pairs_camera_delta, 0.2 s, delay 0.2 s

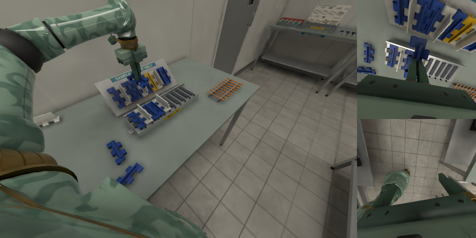R 544 161 176, 0 66 75, 90 33 -29, 110. L -184 -194 543, 0 66 75, 64 -57 50, 4. Base. Head 26 49. Camera 1339, 0 -66 -75

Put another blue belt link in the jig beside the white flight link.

R: position x=+0 y=+0 z=+0 rotation rx=+0.0 ry=-0.1 rz=+0.0 | L: position x=+96 y=+28 z=+43 rotation rx=+0.2 ry=+3.5 rz=+3.1 grip=-4 | base forward=+0 left=+0 turn_left=+0.0
